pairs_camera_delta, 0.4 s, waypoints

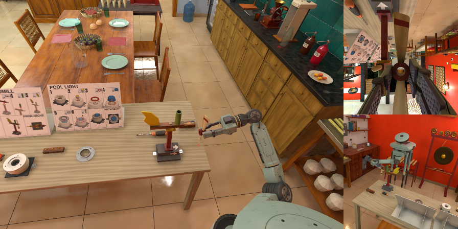R 170 85 963, -95 30 8, 17 72 -67, 30. Base. Camera 1020, 7 -68 -73

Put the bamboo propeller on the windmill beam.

position x=-17 y=-43 z=+37 rotation rx=+1.0 ry=+1.5 rz=+1.2 grip=-30
